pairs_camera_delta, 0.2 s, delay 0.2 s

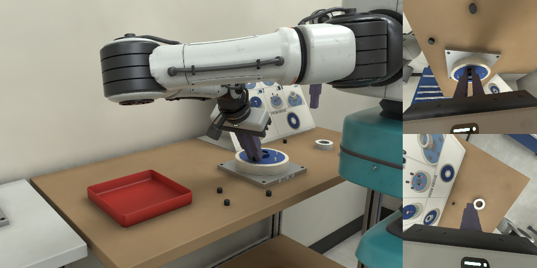R 360 -95 1237, 0 96 29, 84 15 -52, 0. L 137 52 994, 34 60 72, -84 -16 52, 11. Base. Camera 1236, 0 -96 -29

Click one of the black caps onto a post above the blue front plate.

R: position x=+0 y=+0 z=+0 | L: position x=+0 y=+1 z=+1 rotation rx=-0.3 ry=-0.1 rz=+0.0 grip=+15 | base forward=+0 left=+0 turn_left=+0.0
